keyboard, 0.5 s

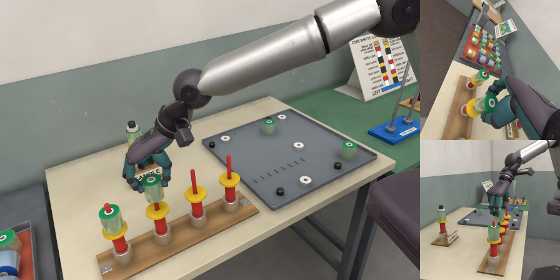R -159 434 522, 0 100 5, -99 0 -13, 36, tips 15 21 124, 24 71 125, 6 72 125, -10 43 56, -22 42 51. Base. Camera 628, -4 53 84, 100 7 0

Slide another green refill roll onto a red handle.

> a1 f22 s1 x15
